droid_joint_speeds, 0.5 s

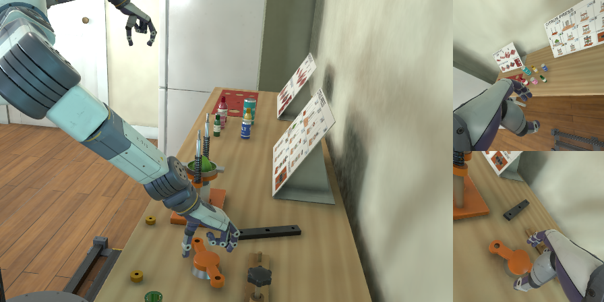R joints 56 93 -102 108 23 -19 71, 392 -497 58, 0 0 -100, 100 -8 0, 85, tips 15 -3 124, 24 97 126, 6 97 125, -10 40 66, -22 39 60. L joints 102 81 -84 127 75 -78 47, 470 328 383, 0 0 -100, -100 0 0, 52, tips 15 -13 124, 24 -80 125, 7 -80 125, -10 -40 66, -21 -39 60. Torso joints 762. Base. Camera 35 -1243 636, 43 82 -38, 90 -44 7

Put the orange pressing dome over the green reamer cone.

[-0.05, -0.11, -0.08, -0.11, -0.41, 0.03, 0.42, 0.12, 0.000, 0.000, 0.000, 0.000, 0.000, 0.000, 0.000, 0.000, 0.000, 0.000, 0.000, 0.000, 0.000, 0.000, 0.000, 0.00, 0.00, 0.00, 0.00, 0.00, 0.00, 0.00, 0.45, 0.000, 0.000, 0.000, 0.000, 0.000, 0.000, 0.000, 0.000, 0.000, 0.000, 0.000, 0.000, 0.000, 0.000, 0.000, 0.000, 0.000, 0.000, 0.000]
